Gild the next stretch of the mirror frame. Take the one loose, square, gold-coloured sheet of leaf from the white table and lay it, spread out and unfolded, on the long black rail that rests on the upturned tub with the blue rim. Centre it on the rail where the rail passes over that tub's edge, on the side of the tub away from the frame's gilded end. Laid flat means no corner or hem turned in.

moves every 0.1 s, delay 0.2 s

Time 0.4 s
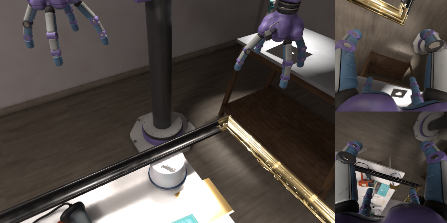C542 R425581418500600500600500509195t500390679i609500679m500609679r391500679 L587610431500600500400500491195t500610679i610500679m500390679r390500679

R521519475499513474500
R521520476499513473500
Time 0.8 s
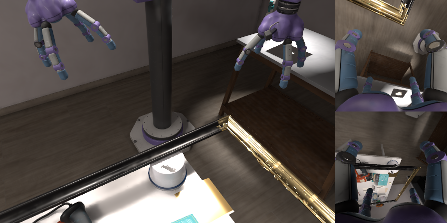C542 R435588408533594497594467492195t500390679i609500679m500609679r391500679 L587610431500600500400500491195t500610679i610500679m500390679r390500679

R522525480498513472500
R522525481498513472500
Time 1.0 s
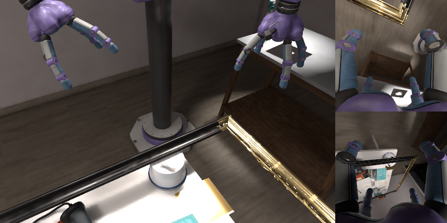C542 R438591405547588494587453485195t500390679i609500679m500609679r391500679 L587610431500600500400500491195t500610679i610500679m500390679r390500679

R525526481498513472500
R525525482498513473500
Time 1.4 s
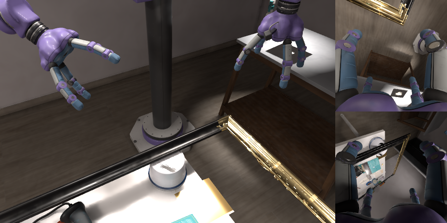C542 R450602396578560480554421471195t500390679i609500679m500609679r391500679 L587610431500600500400500491195t500610679i610500679m500390679r390500679

R525520485498515475500
R526517485498516476500
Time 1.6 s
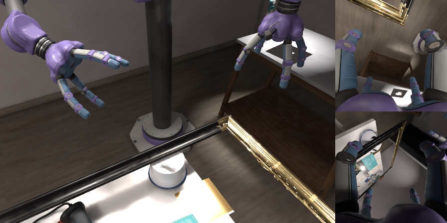C542 R455606393585545472536412467195t500390679i609500679m500609679r391500679 L587610431500600500400500491195t500610679i610500679m500390679r390500679

R527516485499517476500
R527514485499518477500
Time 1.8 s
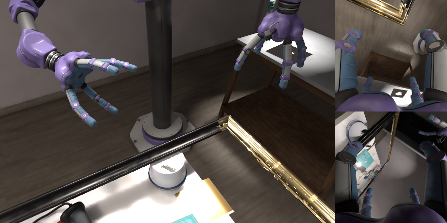C542 R461610389588529462516408465195t500390679i609500679m500609679r391500679 L587610431500600500400500491195t500610679i610500679m500390679r390500679

R527512484500519478500
R528510483502519479500
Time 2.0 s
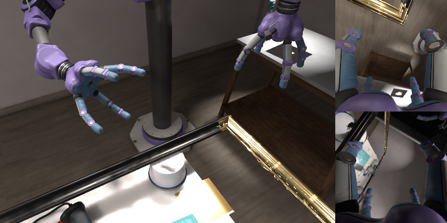C542 R466612386586514452496406465195t500390679i609500679m500609679r391500679 L587610431500600500400500491195t500610679i610500679m500390679r390500679

R529509482504519479500
R529508481505520480500
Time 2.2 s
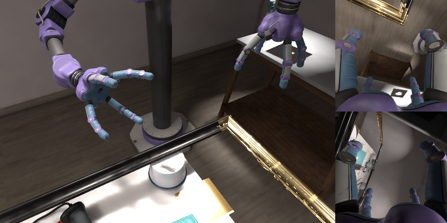C542 R472614382580502441477409466195t500390679i609500679m500609679r391500679 L587610431500600500400500491195t500610679i610500679m500390679r390500679

R531509480508521481500
R531509480510519482500
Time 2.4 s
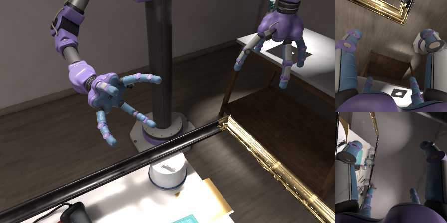C542 R477616378571492430459415467195t500390679i609500679m500609679r391500679 L587610431500600500400500491195t500610679i610500679m500390679r390500679

R523507486508513488500
R512504494505507495500
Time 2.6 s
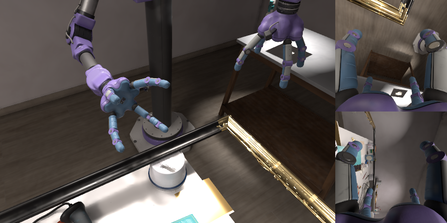C542 R483617373559488420443423469195t500390679i609500679m500609679r391500679 L587610431500600500400500491195t500610679i610500679m500390679r390500679

R506502497503504497500
R505501497502503497500
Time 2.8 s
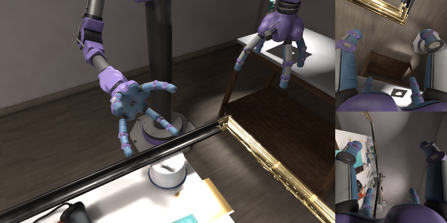C542 R487619370552489415436429470195t500390679i609500679m500609679r391500679 L587610431500600500400500491195t500610679i610500679m500390679r390500679

R505502496502503498500
R505502497502503498500
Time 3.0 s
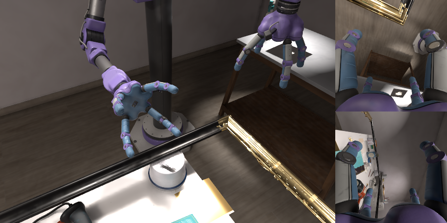C542 R488619370550489414434431470195t500390679i609500679m500609679r391500679 L587610431500600500400500491195t500610679i610500679m500390679r390500679

R507503497503502498500
R507503497503502498500
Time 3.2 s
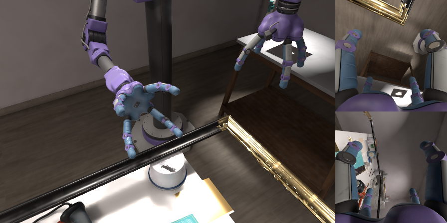C542 R489619369548490413432433471195t500390679i609500679m500609679r391500679 L587610431500600500400500491195t500610679i610500679m500390679r390500679

R506503497503502498500
R506502497503502498500
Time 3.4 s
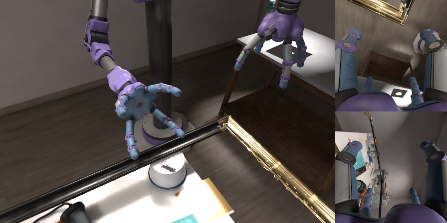C542 R490620368547490412431434471195t500390679i609500679m500609679r391500679 L587610431500600500400500491195t500610679i610500679m500390679r390500679

R506502497503502498500
R506502497503502498500
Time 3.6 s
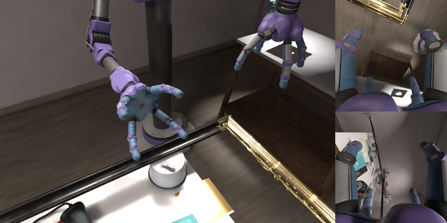C542 R492620368545491411429436471195t500390679i609500679m500609679r391500679 L587610431500600500400500491195t500610679i610500679m500390679r390500679

R506502497503502498500
R508502496504503497500
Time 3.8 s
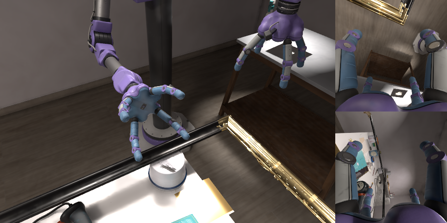C542 R493621367543492410427438471195t500390679i609500679m500609679r391500679 L587610431500600500400500491195t500610679i610500679m500390679r390500679

R522508490510505494500
R539515484518508490500
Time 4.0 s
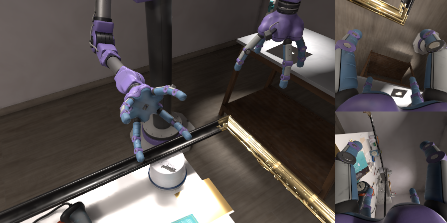C542 R494621366541494409426440470195t500390679i609500679m500609679r391500679 L587610431500600500400500491195t500610679i610500679m500390679r390500679

R551517482523508489500
R554518485525506490500
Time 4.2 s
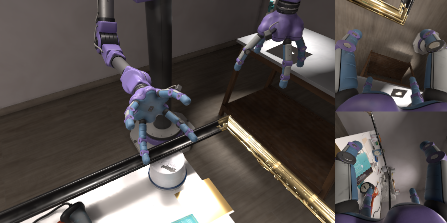C542 R497623364539497408423444469195t500390679i610500679m500609679r391500679 L587610431500600500400500491195t500610679i610500679m500390679r390500679

R555518488526504492500
R554518491527502494500
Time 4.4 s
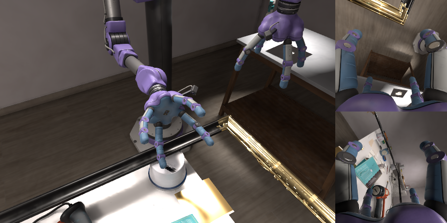C542 R511628360533513406416459465195t500390679i610500679m500609679r391500679 L587610431500600500400500491195t500610679i610500679m500390679r390500679

R550516494529499496500
R543515496530498497500
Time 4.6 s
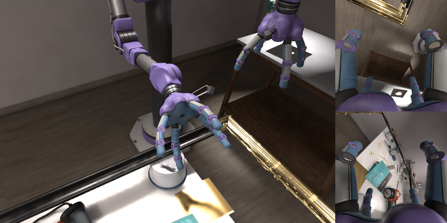C542 R522633357532528409413471460195t500390679i610500679m500609679r390500679 L587610431500600500400500491195t500610679i610500679m500390679r390500679

R532512497530498497500
R521509498529498498500
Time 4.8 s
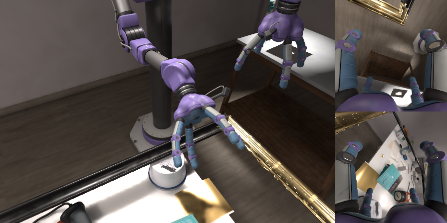C542 R533637357533546418413482455195t500390679i610500679m500609679r390500679 L587610431500600500400500491195t500610679i610500679m500390679r390500679

R509504499520498499500
R502501500
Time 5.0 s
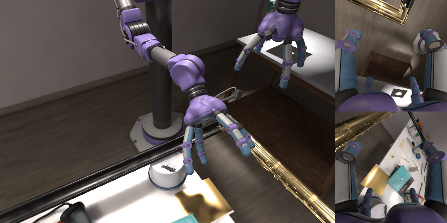C542 R539640357535561429413494451195t500390679i610500679m500609679r390500679 L587610431500600500400500491195t500610679i610500679m500390679r390500679

hold
hold
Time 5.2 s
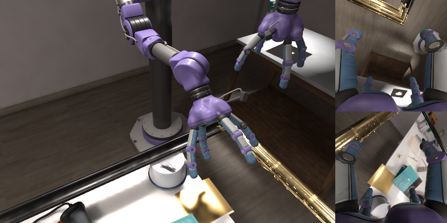C542 R541641357536569437413500450195t500390679i610500679m500609679r390500679 L587610431500600500400500491195t500610679i610500679m500390679r390500679

hold
hold
Rm500513494r487500494
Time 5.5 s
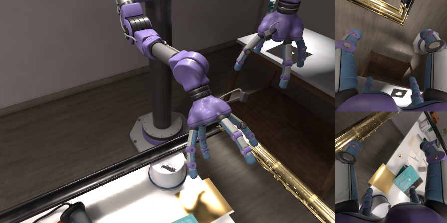C542 R541641357536569438413500450195t500390679i610500679m500609679r390500679 L587610431500600500400500491195t500610679i610500679m500390679r390500679

hold
Rm500512494r488500494
Rm500510494r490500494
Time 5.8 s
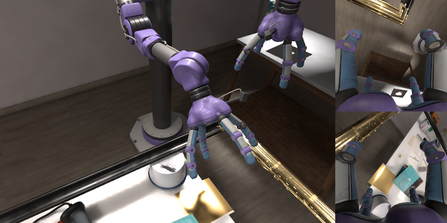C542 R541641357536569438414500450195t500390679i610500679m500610679r390500679 L587610431500600500400500491195t500610679i610500679m500390679r390500679

Rm500508495r492500495
Rm500506496r494500496
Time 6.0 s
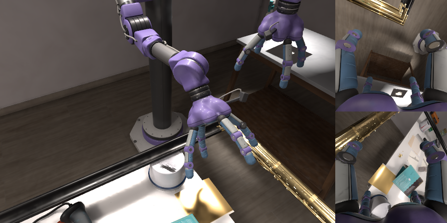C542 R541641357536569438414500450195t500390679i610500679m500621674r379500674 L587610431500600500400500491195t500610679i610500679m500390679r390500679

hold
hold
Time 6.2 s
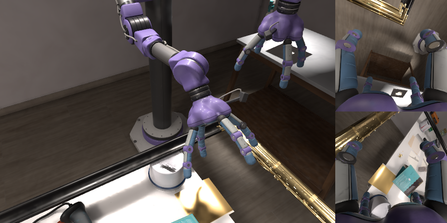C542 R541641357536569438414500450195t500390679i610500679m500627670r373500670 L587610431500600500400500491195t500610679i610500679m500390679r390500679

hold
R501515495498500499500
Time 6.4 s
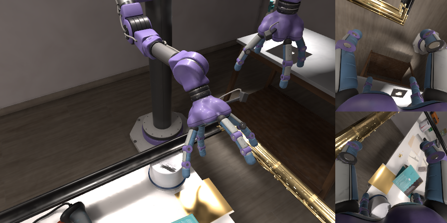C542 R541641357536569438414500450195t500390679i610500679m500629668r371500668 L587610431500600500400500491195t500610679i610500679m500390679r390500679

R502530491496500498500
R502537491496500498500
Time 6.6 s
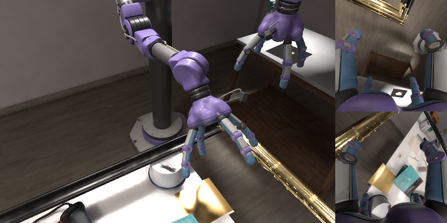C542 R541641357536569438414500450195t500390679i610500679m500629668r371500668 L587610431500600500400500491195t500610679i610500679m500390679r390500679

R501534493496500498500
R500532496496500498500
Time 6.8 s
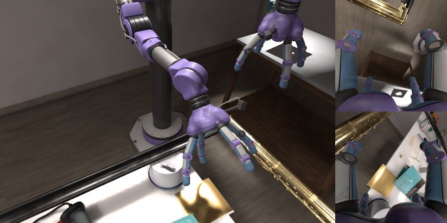C542 R541649354537567436414500450195t500390679i610500679m500630668r370500668 L587610431500600500400500491195t500610679i610500679m500390679r390500679

R499531498496500498500
R499527500496500498500
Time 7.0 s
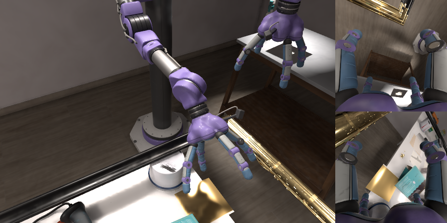C542 R542654353538565434414500450195t500390679i610500679m500630668r370500668 L587610431500600500400500491195t500610679i610500679m500390679r390500679

R499521500496500497500
R500515498495500496500
